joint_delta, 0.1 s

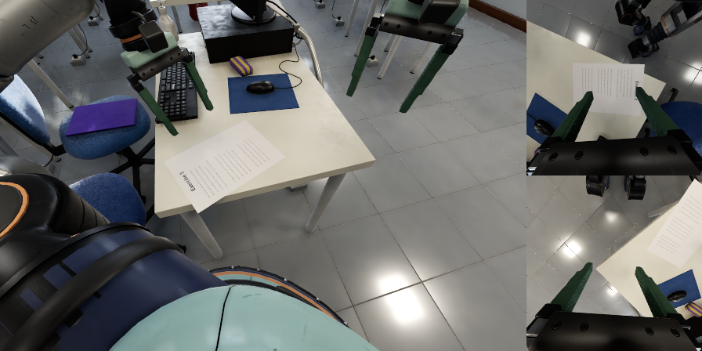R joints 119 0 -100 58 -60 97 -123, 476 18 1014, 0 0 -100, 0 100 0, 80. L joints 85 86 -63 117 -66 100 -70, 327 333 949, 2 -28 -96, -96 26 -10, 80. Torso joints 232. Camera 102 35 1240, 49 27 -83, 49 -87 0

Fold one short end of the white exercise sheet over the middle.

R499501499502499498501500 L532487478496436563456500 T501
